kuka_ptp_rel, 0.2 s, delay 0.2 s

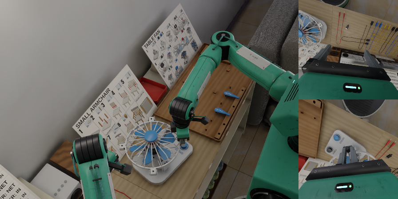R joints 92 27 -92 117 -89 88 -120, 460 -43 194, 0 0 -100, -50 86 0, 13. L joints 106 56 -76 100 105 -115 49, 537 335 428, 0 0 -100, 0 100 0, 110. Torso joints 605. Base. Camera 140 598 1322, 37 -53 -76, -87 -47 -10

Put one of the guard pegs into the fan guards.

R: PTP_REL {A1 0.00, A2 -0.03, A3 -0.02, A4 -0.01, A5 0.00, A6 0.05, A7 0.05}
R: GRIP(27.2)
